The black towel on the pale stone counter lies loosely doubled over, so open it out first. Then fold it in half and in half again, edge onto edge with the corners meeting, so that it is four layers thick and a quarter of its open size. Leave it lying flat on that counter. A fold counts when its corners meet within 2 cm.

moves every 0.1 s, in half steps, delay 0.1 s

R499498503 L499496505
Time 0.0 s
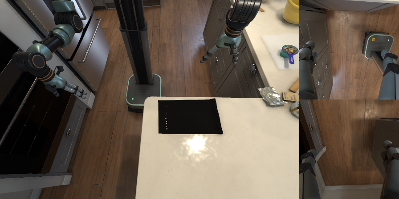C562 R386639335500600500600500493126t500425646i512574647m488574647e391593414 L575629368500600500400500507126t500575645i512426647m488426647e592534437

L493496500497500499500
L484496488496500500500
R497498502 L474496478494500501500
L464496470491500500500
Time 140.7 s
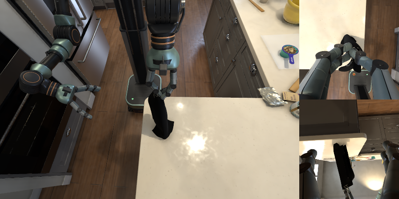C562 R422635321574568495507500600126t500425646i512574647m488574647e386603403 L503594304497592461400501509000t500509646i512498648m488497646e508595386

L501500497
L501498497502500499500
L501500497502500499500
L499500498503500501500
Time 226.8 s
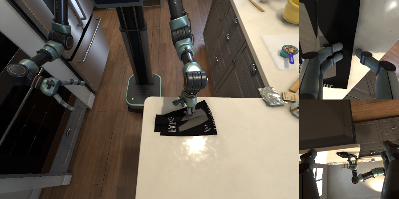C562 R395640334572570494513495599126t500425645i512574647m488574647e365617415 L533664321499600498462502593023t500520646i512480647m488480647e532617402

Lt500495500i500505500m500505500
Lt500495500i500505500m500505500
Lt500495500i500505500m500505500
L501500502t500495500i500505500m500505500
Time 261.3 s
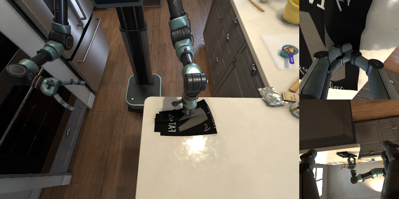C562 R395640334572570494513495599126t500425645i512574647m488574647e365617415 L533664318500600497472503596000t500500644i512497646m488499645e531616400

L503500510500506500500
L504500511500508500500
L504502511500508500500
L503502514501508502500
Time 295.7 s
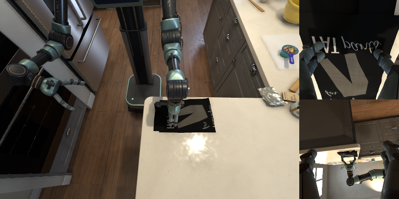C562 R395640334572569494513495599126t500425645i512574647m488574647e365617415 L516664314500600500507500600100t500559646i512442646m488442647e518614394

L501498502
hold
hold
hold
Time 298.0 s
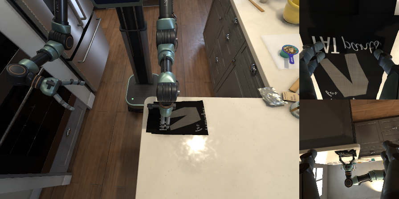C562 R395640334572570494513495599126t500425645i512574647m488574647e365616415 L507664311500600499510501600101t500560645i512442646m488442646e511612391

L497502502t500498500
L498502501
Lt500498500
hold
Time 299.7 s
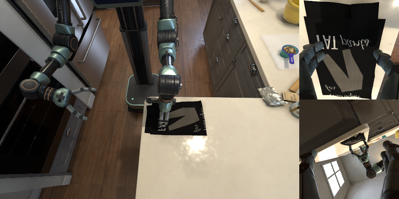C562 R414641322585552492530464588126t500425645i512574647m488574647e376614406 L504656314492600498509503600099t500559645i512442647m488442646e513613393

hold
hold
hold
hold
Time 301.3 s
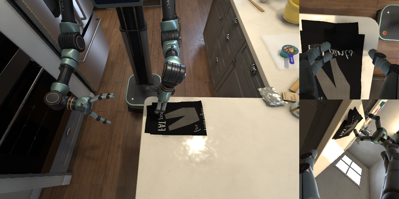C562 R443641313594532493530425558126t500425645i512574647m488574647e391609396 L498653324474596496506506600073t500548646i512457647m488459646e518620403

R554498497522506490500 L491498517500500509500t500496500i500505500m500505500
R555496499523506492500 L491500517503500510500t500496500i500505500m500505500
R555496499525506491500 L491500517503500510500t500495500i500505500m500505500
R554496501523506492500 L491502517500500509500t500495500i500505500m500505500
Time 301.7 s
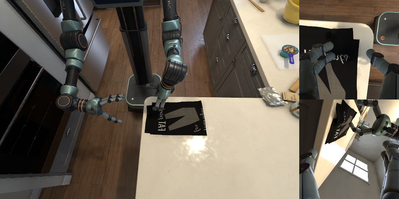C562 R455641311596526494526413542126t500425645i512574647m488574647e397605393 L496653327467594496505506600063t500543646i512462647m488464646e520622406

R556494505524504493500 L489502518500500509500t500495500i500505500m500505500
R555492508527502494500 L488500516501500511500t500495500i500505500m500505500
R557494511527502494500 L488502516503502510500t500495500i500505500m500505500
R556496514525504495500 L491504517503502510500t500495500i500505500m500505500
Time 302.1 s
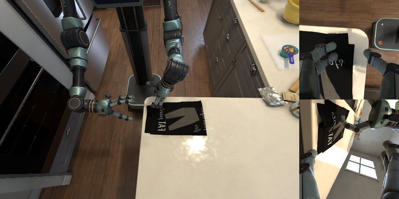C562 R467640312598521496521405524126t500425645i512574647m488574647e402600389 L494654331460592497505505600052t500538646i512467647m488470646e521623408

R552494514524504493500 L491504517502500508500t500495500i500505500m500505500
R547496517522502494500 L490504515500500509500t500495500i500505500m500505500
R537496516517502497500 L493504511t500495500i500505500m500505500
R529496514512502498500e512478489 L495502507500500504500t500495500i500505500m500505500
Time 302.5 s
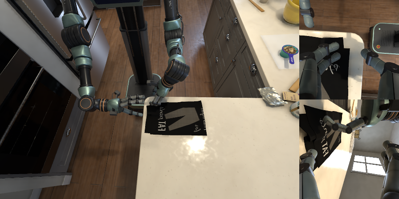C562 R479640314598517497517402507126t500425645i512574647m488574647e407595387 L492655334455589499505504600040t500532646i512473647m488475646e523624411

R512496509e505478488 L496498505t500495500i500505500m500505500
R501494506 L498498504501500502500t500495500i500505500m500505500
R497496506500500500500 Lt500495500i500505500m500505500
R497496506 Lt500495500i500505500m500505500
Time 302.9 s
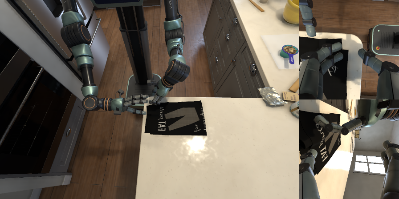C562 R482640315599517497517401503126t500425645i512574647m488574647e409592385 L492655334453588499505503600030t500527646i512478647m488480646e523624412

Lt500495500i500505500m500505500
Lt500495500i500505500m500505500
Lt500495500i500505500m500505500
Re499506503 Lt500495500i500505500m500505500
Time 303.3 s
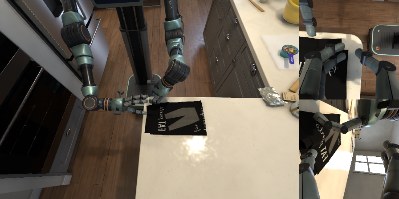C562 R482640315599517497517401502126t500425645i512574647m488574647e409592386 L492655334453588500505503600017t500520646i512484647m488487646e523624412

R497494506 Lt500495500i500505500m500505500
Lt500495500i500505500m500505500
Lt500495500i500505500m500505500
Lt500495500i500505500m500505500
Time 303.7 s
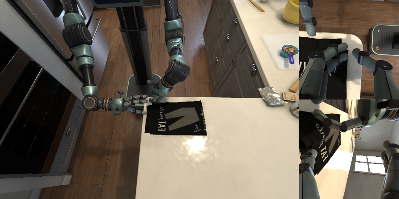C562 R482640315599517497517401502126t500425645i512574647m488574647e409595387 L492655334453588500505503600008t500515646i512489647m488491647e523624412

Lt500495500i500506500m500503500
R500498507499500498500 Lt500495500i500504500
R503500510499502498500e503508505 Lt500495500
R506502510501502497500e504522516 Lt500498499i500503499m500502499
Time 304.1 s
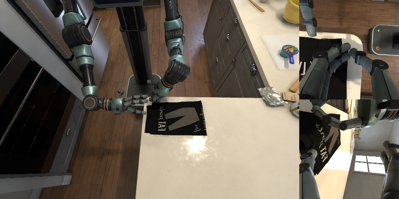C562 R482640315599516497516401503126t500425645i512574647m488574647e409594386 L492655334453588500505503600000t500508646i512495647m488496647e523624412

R508502514501502497500e506522515 Lt500495497i500505498m500505498
R507502512498504497500e504514511 Lt500494497i500506498m500506498
R506504510e504508507 Lt500493497i500505497m500505498
R505504509499502498500e501504502
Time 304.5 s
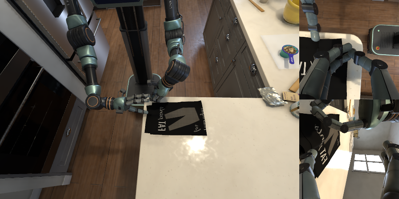C562 R484642316599514495514401503126t500425645i512574647m488574647e411599390 L492655334453588499505503600000t500506645i512498646m488498646e523624412

R501500506 Li500504498m500504498
hold
hold
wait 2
R499498505500502500500
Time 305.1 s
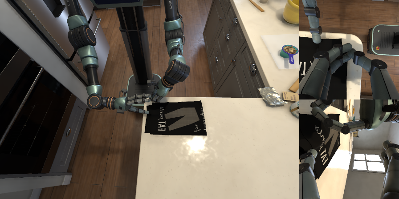C562 R485642317599513494514401503126t500425645i512574647m488574647e411600391 L492655334453588500505503600000t500505644i512498646m488498646e523625412

R499500505
R499502505499502498500
R498504504499504498500
R498504504
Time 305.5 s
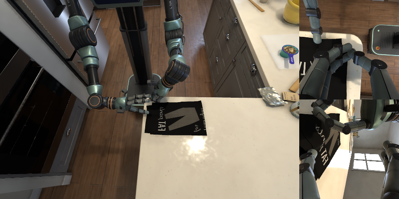C562 R485643317599513493513401503126t500425645i512574647m488574647e411601391 L492655334453588500505503600000t500505644i512498646m488498646e523625412

R499504505499504498500
R499504505499504498500
R500506507
R499504505500504500500
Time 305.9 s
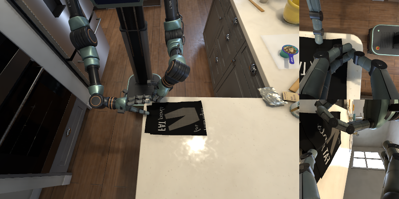C562 R485645317599512490512401503126t500425645i512574647m488574647e411602393 L492655334453588500505503600000t500505644i512498646m488498646e523625412

R496504505499504498500
R497504506499504498500
R499502505
R500504507499502498500
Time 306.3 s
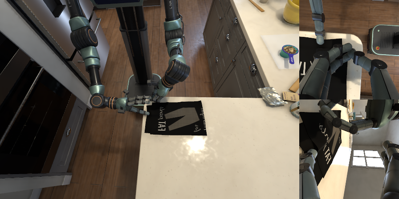C562 R485647317599511488512401503126t500425645i512574647m488574647e411604394 L492655334453588500505503600000t500505644i512498646m488498646e523625412

R500504504499504498500
R498506504t500498500
R498508504500504500500t500496499
R498494504500500500500
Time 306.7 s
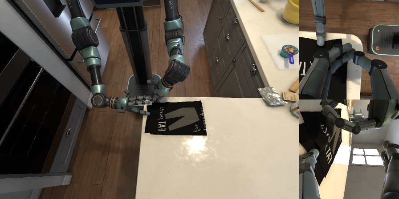C562 R485648317598510485511401503126t500429647i512574647m488574647e411604394 L492655334453588500505503600000t500505644i512498646m488498646e523625412

Rt500492497
Rt500492497
hold
R499498505t500493497
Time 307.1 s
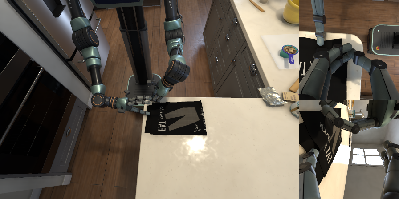C562 R485647317598510485511401503126t500427647i512574647m488574647e412605395 L492655334453588500505503600000t500505644i512498646m488498646e523625412

Rt500493497
hold
Rt500493497 L498502501
L496510498
L495516496
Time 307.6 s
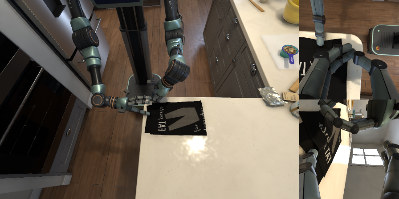C562 R485647317598510485511401503126t500426646i512574647m488574647e412605395 L492656334453588499505503600000t500505644i512498646m488498646e523625412

Rt500493496 L498518497
L499512498
hold
hold
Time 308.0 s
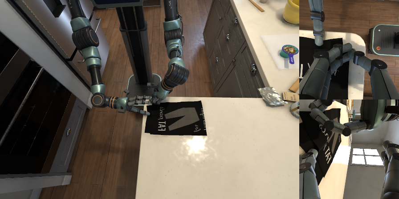C562 R485647317598510485511401503126t500426646i512574647m488574647e412605395 L491659333453588500505503600000t500505644i512498646m488498646e523625411

Rt500492497 L498498501
hold
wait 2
L499500503
L498502501
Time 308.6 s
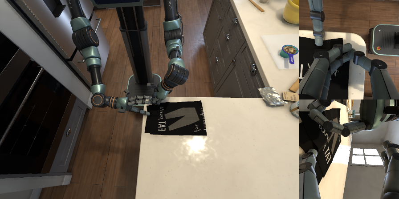C562 R485647317598510485510401503126t500425646i512574647m488574647e412605395 L491660333453588500505503600000t500505644i512498646m488498646e522625411

Rt500492496 L498504501
L498506501
L501506502
L501506502
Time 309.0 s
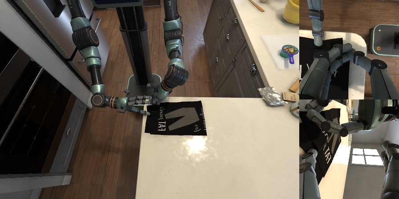C562 R485647317598510485511401503126t500425646i512574647m488574647e412605395 L491661333453588500505503600000t500505644i512498646m488498646e522625412

L498506501
Rt500492496 L498504501
L498502501
L501504502
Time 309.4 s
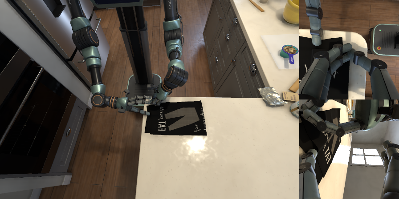C562 R485647317598510485511401503126t500425646i512574647m488574647e412605395 L491662333453588500505503600000t500505644i512498646m488498646e522625412

L499506503
L499506503i500505498m500506498
R499498503500500500500 L499498503
hold
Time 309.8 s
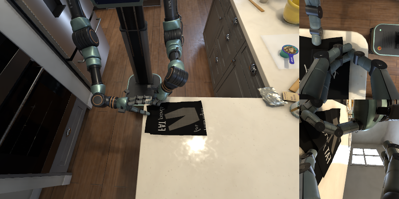C562 R485647317598510485510401503126t500425645i512574647m488574647e412605395 L491663333453588499505504600000t500505644i512498646m488498645e522625412

hold
Rt500494497
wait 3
Rt500495497
hold
Rt500495498
hold
hold
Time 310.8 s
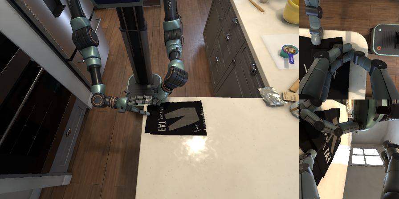C562 R485647317598510485510401503126t500424645i512574647m488574647e412604395 L491663333453588499505503600000t500506645i512498646m488499646e522625412

Rt500496498 L497500502
Rt500496498 L493500504
L491500505
L491500505
R498498504 L492500502
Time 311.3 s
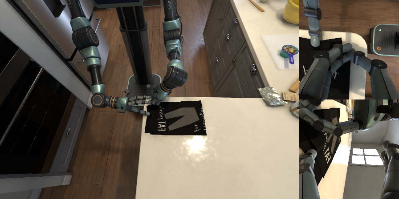C562 R485647317598510485510401503126t500424645i512574647m488574647e412604395 L490663333453588499505503600000t500506645i512498646m488499646e521625412

Rt500496499 L492500502
L490500503
L491500505
hold
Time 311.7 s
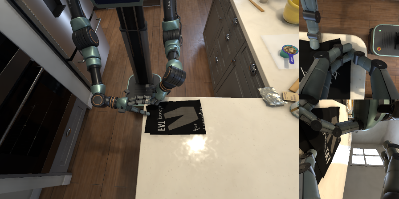C562 R485647317598510485510401503126t500424645i512574647m488574647e412605395 L489663334453588499505503600000t500506645i512498646m488499646e520625412

Rt500497498
L498502501
hold
hold
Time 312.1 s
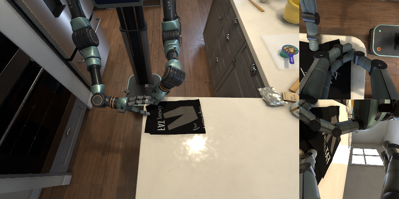C562 R485647317598510485510401503126t500424645i512574647m488574647e412605395 L488663334453588499505503600000t500506645i512498646m488499646e520626413

hold
hold
Rt500497499
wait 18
Rt500497498
hold
hold
hold
hold
hold
Rt500497499
hold
Rt500498500
hold
hold
hold
hold
hold
hold
hold
Rt500497498
hold
hold
hold
hold
hold
hold
hold
hold
hold
hold
hold
Rt500498500
hold
hold
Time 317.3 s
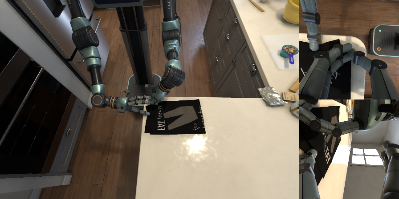C562 R485647317598510485510401503126t500425645i512574647m488574647e412605395 L488663334453588499505503600000t500506645i512498646m488499646e520626413

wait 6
Rt500498498
hold
Rt500497498
hold
